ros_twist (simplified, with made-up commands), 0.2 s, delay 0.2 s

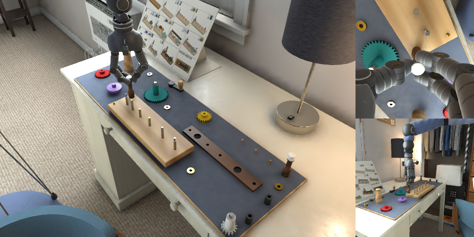R 645 -91 122, 0 0 -100, -93 38 0, 0, tips 0 -12 176, 15 10 175, -15 9 176. Base. Camera 402 -949 701, 33 67 -66, 89 -45 -1

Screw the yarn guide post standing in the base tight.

twist: {linear: {x: -0.005, y: -0.002, z: 0.000}, angular: {x: 0.01, y: 0.00, z: -1.61}}
gripper: {position: 0.000}
thumb: {thumb_x: 0.000, thumb_y: 0.000, thumb_z: 0.000}
index: {index_x: 0.000, index_y: 0.000, index_z: 0.000}
middle: {middle_x: 0.000, middle_y: 0.000, middle_z: 0.000}
cmd_vel: {linear: {x: 0.000, y: 0.000}, angular: {z: 0.00}}
